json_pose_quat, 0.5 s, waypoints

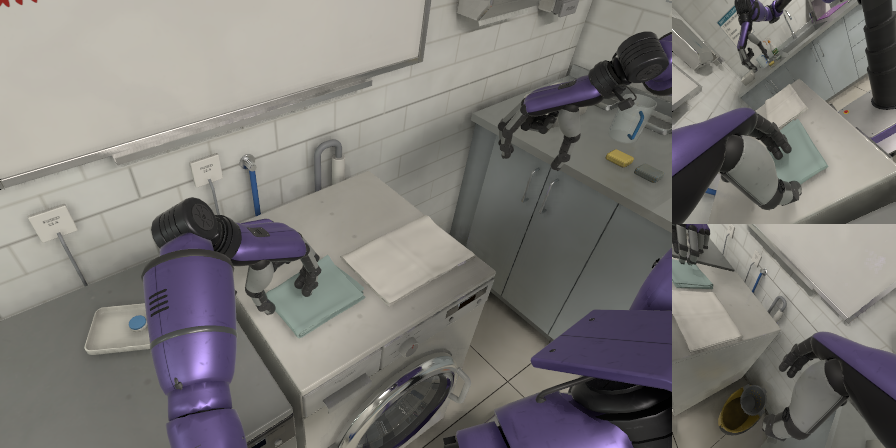R 638 -300 186, 0 0 -100, 91 42 0, 105, tips 26 16 218, 42 148 220, 11 147 220, -17 70 116, -37 68 104. L 681 470 66, 0 -7 -100, -7 100 -7, 66, tips 26 -36 218, 42 -128 220, 11 -128 220, -17 -70 115, -37 -68 104. Camera 60 766 898, 61 -43 -67, -57 -82 1
{"right": {"position": [0.638, -0.300, 0.186], "rotation": [0.000, 0.537, 0.844, 0.001], "gripper": 0.105, "thumb": [0.026, 0.016, 0.218], "index": [0.042, 0.148, 0.220], "middle": [0.011, 0.147, 0.220], "ring": [-0.017, 0.070, 0.116], "little": [-0.037, 0.068, 0.104]}, "left": {"position": [0.681, 0.470, 0.066], "rotation": [0.000, 0.033, -0.999, 0.035], "gripper": 0.066, "thumb": [0.026, -0.036, 0.218], "index": [0.042, -0.128, 0.220], "middle": [0.011, -0.128, 0.220], "ring": [-0.017, -0.070, 0.115], "little": [-0.037, -0.068, 0.104]}}

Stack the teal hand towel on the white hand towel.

{"right": {"rotation": [0.001, 0.537, 0.843, 0.000], "gripper": 0.104, "ring": [-0.017, 0.071, 0.116], "little": [-0.037, 0.069, 0.104]}, "left": {"position": [0.680, 0.472, 0.039], "rotation": [-0.001, 0.033, -0.999, 0.042], "index": [0.042, -0.127, 0.220], "middle": [0.011, -0.128, 0.219], "ring": [-0.017, -0.070, 0.116]}}
